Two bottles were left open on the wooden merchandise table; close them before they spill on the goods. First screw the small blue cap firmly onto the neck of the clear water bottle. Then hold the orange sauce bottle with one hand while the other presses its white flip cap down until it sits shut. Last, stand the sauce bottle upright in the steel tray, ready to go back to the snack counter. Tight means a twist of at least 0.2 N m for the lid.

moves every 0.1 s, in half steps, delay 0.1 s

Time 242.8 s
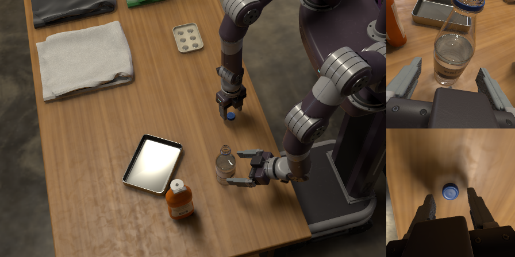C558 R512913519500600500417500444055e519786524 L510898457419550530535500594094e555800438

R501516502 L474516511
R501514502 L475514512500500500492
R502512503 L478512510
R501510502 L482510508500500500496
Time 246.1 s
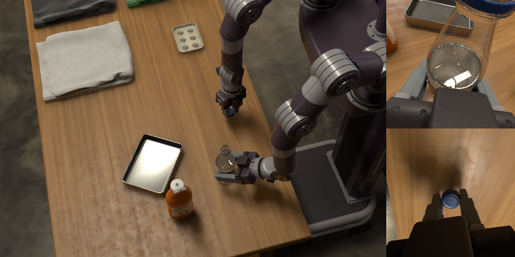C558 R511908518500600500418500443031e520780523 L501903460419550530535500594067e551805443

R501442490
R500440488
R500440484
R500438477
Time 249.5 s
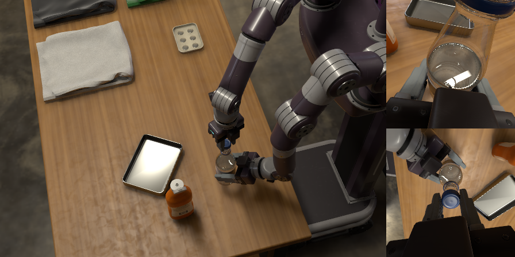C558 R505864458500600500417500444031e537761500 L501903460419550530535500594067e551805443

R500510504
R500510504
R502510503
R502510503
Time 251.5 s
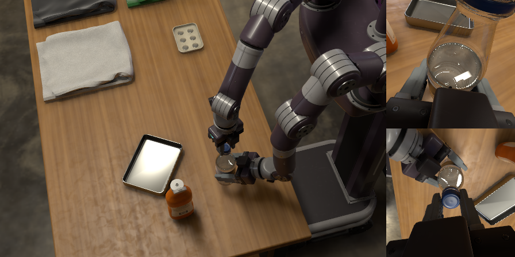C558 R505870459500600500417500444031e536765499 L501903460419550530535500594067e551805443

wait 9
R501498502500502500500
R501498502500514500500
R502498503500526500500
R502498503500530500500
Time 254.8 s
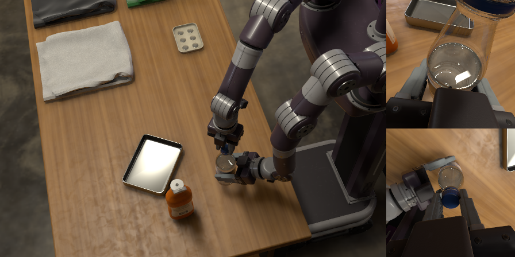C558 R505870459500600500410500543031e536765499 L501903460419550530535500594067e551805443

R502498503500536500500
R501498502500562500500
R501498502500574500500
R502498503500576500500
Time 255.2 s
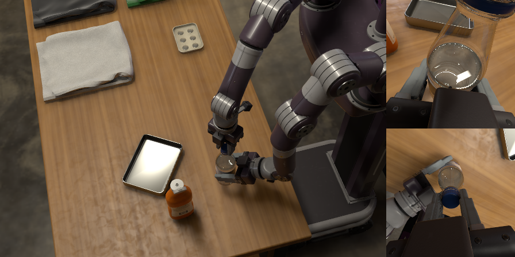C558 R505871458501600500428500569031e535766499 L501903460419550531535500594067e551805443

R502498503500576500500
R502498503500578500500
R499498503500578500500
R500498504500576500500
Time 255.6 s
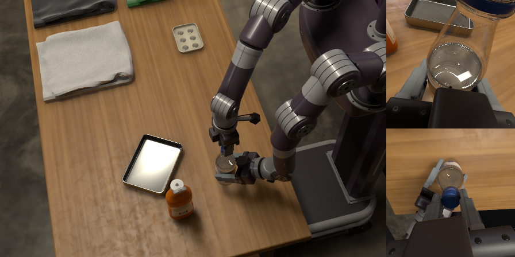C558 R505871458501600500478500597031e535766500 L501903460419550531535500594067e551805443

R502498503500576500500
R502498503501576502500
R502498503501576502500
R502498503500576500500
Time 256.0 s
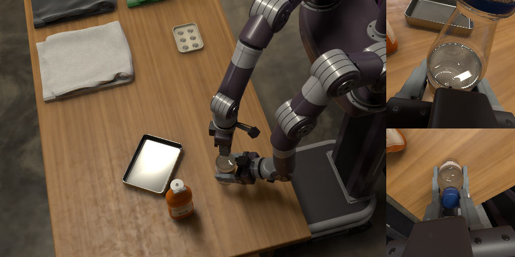C558 R505871459500600500534500594031e536765500 L501903460419550531535499594067e551805443

R502498503500576500500
R502498503500578500500
R502498503500578500500
R502498503500576500500
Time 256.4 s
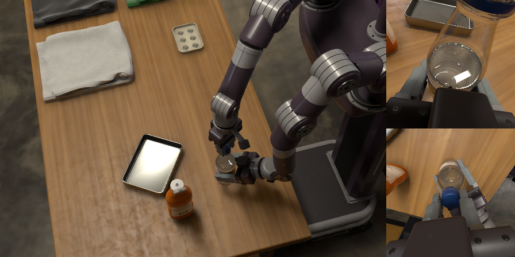C558 R505871459500600499580501561031e536765500 L501903460419550531535500594067e551805443

R502498503500576500500
R502498503500576500500
R502498503500576500500
R501498502502556499500
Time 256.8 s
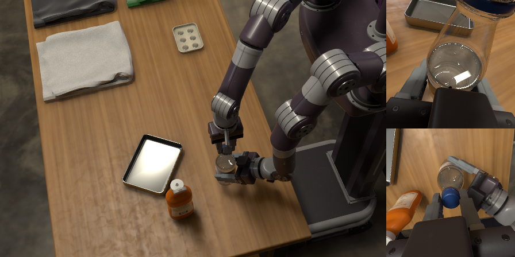C558 R505871459500600499600500508031e536765500 L501903460419550531535500594067e551805443

R501496502502526499500
hold
R504496502
R502498503500500500517
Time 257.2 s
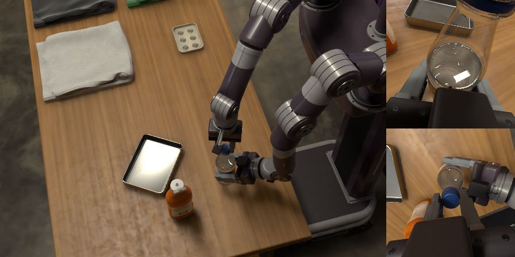C558 R505871459500600500599500490031e536766500 L501903460419550531535499594067e551805443

hold
hold
hold
R501498502500488500500
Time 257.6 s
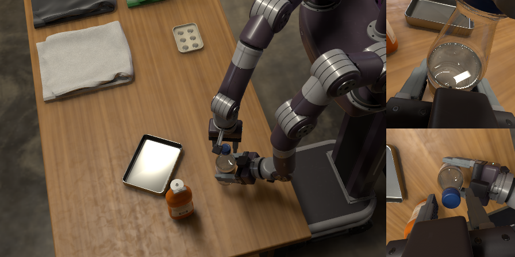C558 R505871459500600500599500490048e536766500 L501903460419550530535500594067e551805443

R501498502500446500500
R504498502500402500500
R504498502500384500500
R502498503498380501500
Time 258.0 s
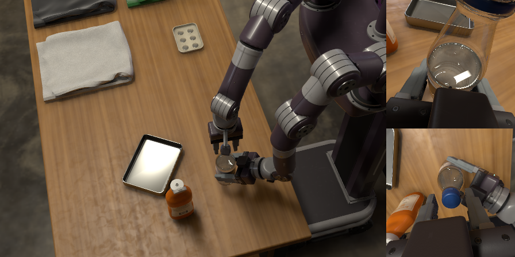C558 R505871459500600500593500538048e536766499 L501903460419550530535500594067e551805443

R501498502498380501500
R501498502500380500500
R501498502500380500500
R502498503500380500500
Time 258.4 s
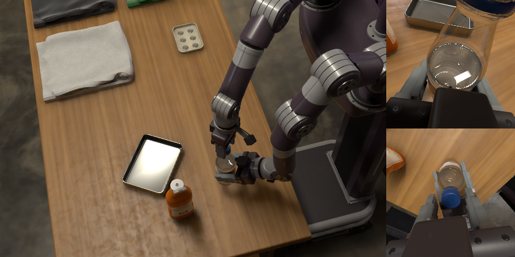C558 R505871459500600500528500596048e536766500 L501903460419550530535500594067e551805443

R502498503500380500500
R501498502500380500500
R499498503500380500500
R502498503500380500500
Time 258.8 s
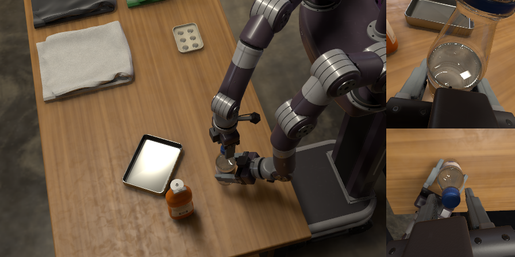C558 R505871458500600499442501582048e536766500 L501903460419550530535500594067e551805443

R502498503500380500500
R501498502499390503500
R501498502499434503500
R501498502500478500500
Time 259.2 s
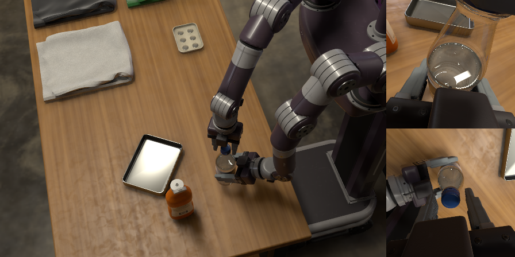C558 R505871459500600499401500514048e536766500 L501903460419550530535500594067e551805443

R502498503
hold
hold
R502498503500500500496
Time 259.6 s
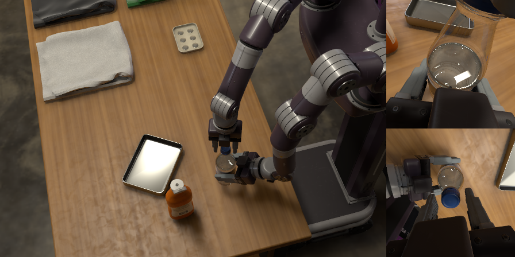C558 R505871459500600500401500510048e536766500 L501903460419550530535500594067e551805443

hold
R501498502500500500496
hold
R504498502500500500496
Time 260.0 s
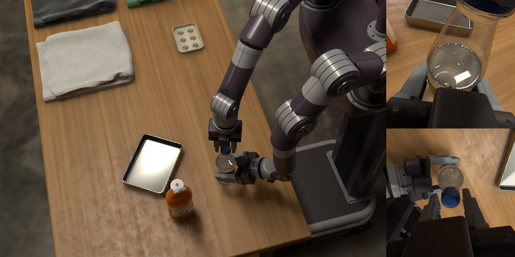C558 R505871459500600500401501510039e536766500 L501903460419550530535500594067e551805443

hold
R502498503500500500496
hold
R501498502498500501496
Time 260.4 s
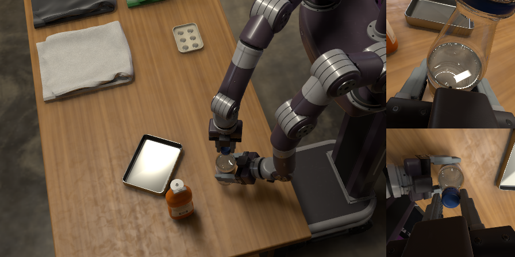C558 R505871459501600500401501510032e536766500 L501903460419550530535500594067e551805443

R501498502
hold
hold
hold
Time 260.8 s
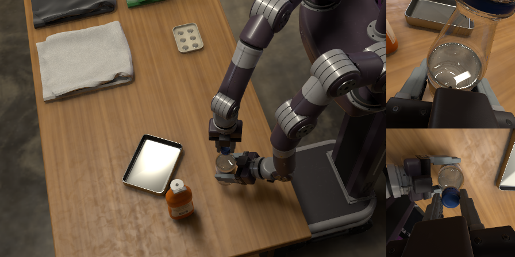C558 R505871459500600499401500510031e536766500 L501903460419550530535500594067e551805443

hold
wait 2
R501498502500508500500
R501498502500536500500
R501498502500566500500
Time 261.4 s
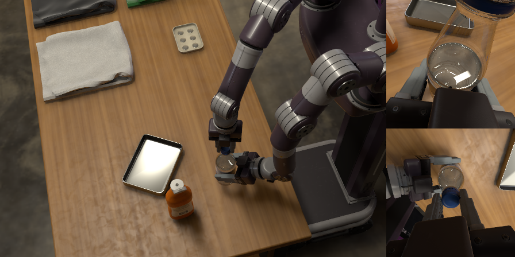C558 R505871459501600500401501516031e536766500 L501903460419550531535499594067e551805443

R502498503500578500500
R502498503500580500500
R502498503500580500500
R501498502500580500500
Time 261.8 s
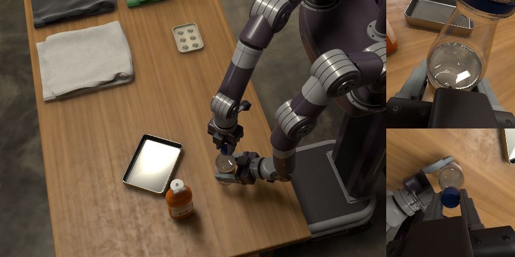C558 R505871459500600499425501567031e536766500 L501903460419550531536499593067e551805443

R502498503500500500500
L498498501500498500496
L499498503
L500498504500502500496
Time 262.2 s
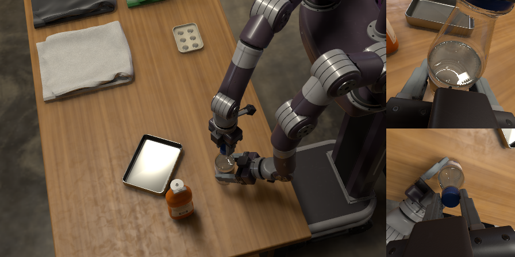C558 R505871459500600499431500573031e536766500 L501903460419550530535500594065e551805443

hold
R502498503500500500517
hold
R501498502
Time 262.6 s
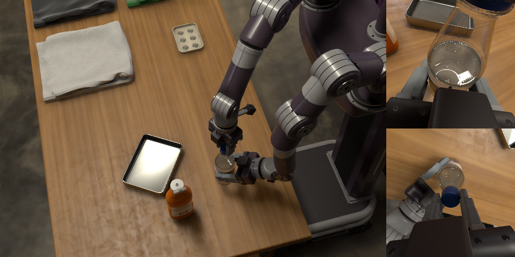C558 R505871459500600500431500573048e536766500 L501903460419550531535500594065e551805443

hold
hold
hold
R502498503500470500500
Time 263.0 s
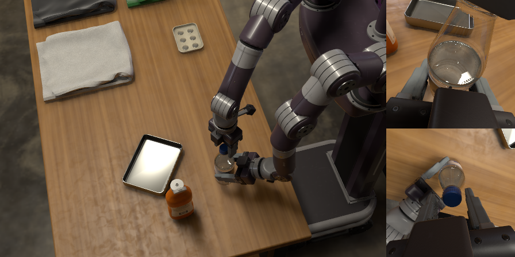C558 R505871459500600500431500573048e536766500 L501903460419550531535500594065e551805443

R502498503500426500500
R504498502498398501500
R503498501498390501500
R501498502500388500500
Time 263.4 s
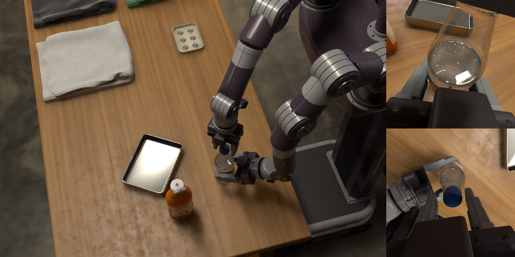C558 R505871459500600499403501525048e536766500 L501903460419550531535500594065e551805443

R502496503500416500500
R502498503500462500500
hold
hold
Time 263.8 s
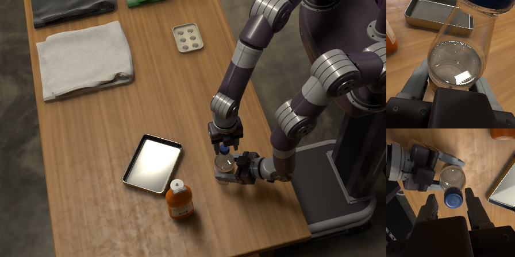C558 R505871459501600500403501476048e536766500 L501903460419550531535500594065e551805443

hold
R502498503500500500496
hold
R501498502498500501496
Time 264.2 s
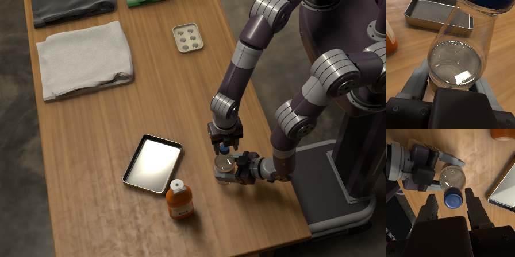C558 R505871459501600500403501477044e536766500 L501903460419550531535500594065e551805443

hold
R502496503500500500496
hold
R501498502500500500496
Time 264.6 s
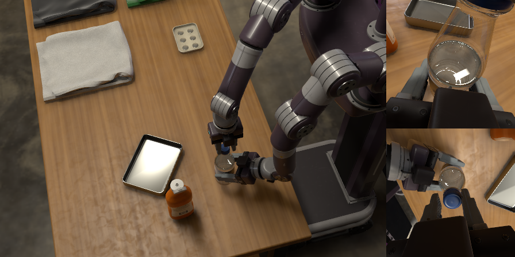C558 R505871459501600500403501477036e536766500 L501903460419550531535500594065e551805443

hold
R502498503500500500496
hold
hold
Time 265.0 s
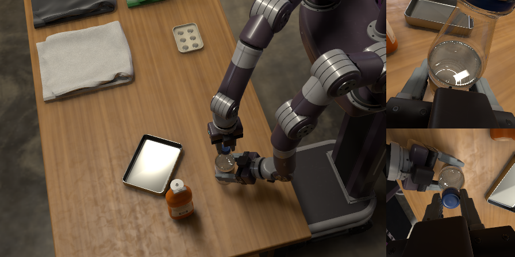C558 R505871459501600499403500477031e536766500 L501903460419550531535500594065e551805443

hold
R502498503500500500496
hold
hold
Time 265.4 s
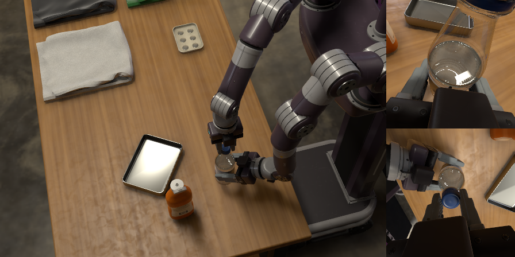C558 R505871459500600499403500477031e536766500 L501903460419550531535500594065e551805443

R501498502
hold
hold
hold
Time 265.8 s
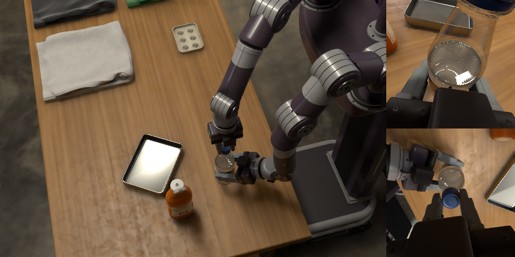C558 R505871459501600500403500477031e536766500 L501903460419550531535500594065e551805443

hold
R504498502500502500500
R504498502500510500500
R502498503500518500500
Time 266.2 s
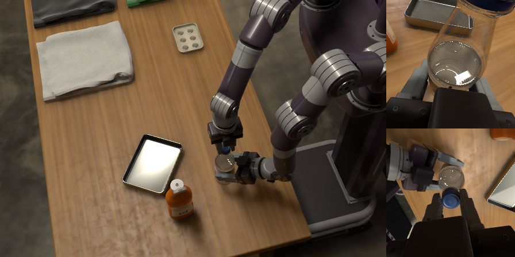C558 R505871459500600500403500478031e536766500 L501903460419550531536500593065e551805443

R501498502500522500500
R501498502500518500500
R502498503500512500500
R502498503500510500500 L498498501500496500506
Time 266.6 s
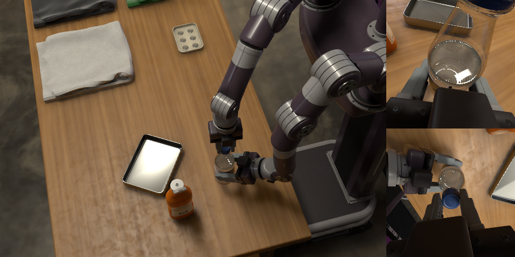C558 R505871459500600500401500489031e536766500 L501903460420550532536500593065e551805443

R502498503500510500500
R502498503499508498500 L498498501500498500500
R502500503499508498500
R502500503500510500500
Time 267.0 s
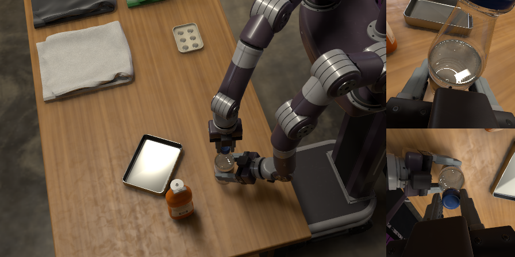C558 R505871459500600499400500494031e536766500 L501903460420550531536500593064e551805443

R502498503502510499500
R501498502500498500500
hold
hold
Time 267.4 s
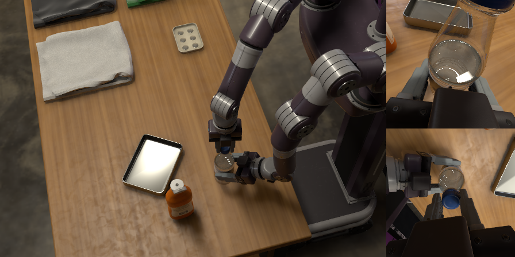C558 R504871459500600499400500496031e536766500 L501903460419550531535500594064e551805443

hold
hold
R502498503500500500517
hold
